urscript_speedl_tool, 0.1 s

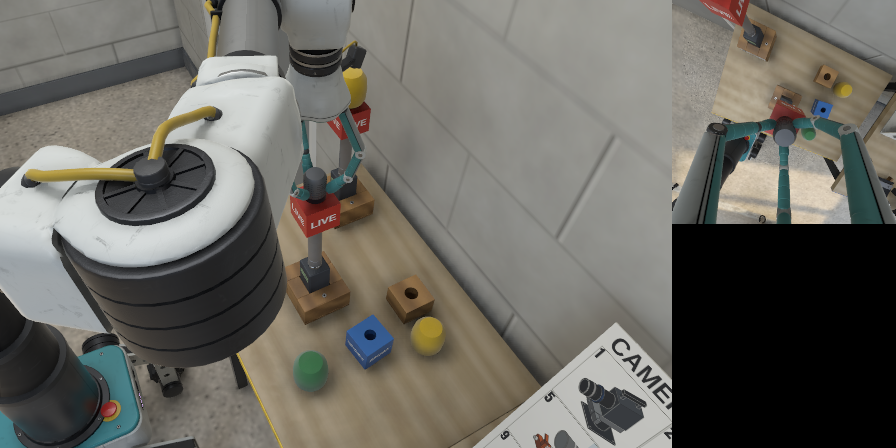R -11 572 540, 0 100 0, 38 1 -93, 28, tips 0 -19 199, 18 11 198, -17 10 199. Camera 864, 3 77 63, 100 -3 0

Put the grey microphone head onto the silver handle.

speedl(in_tool([0.000, 0.000, 0.000, 0.00, 0.01, -0.16]), a=5)
rq_move(236)
set_thumb([-0.005, -0.036, 0.009])
set_index([0.050, 0.030, 0.020])
set_middle([-0.045, 0.020, 0.015])
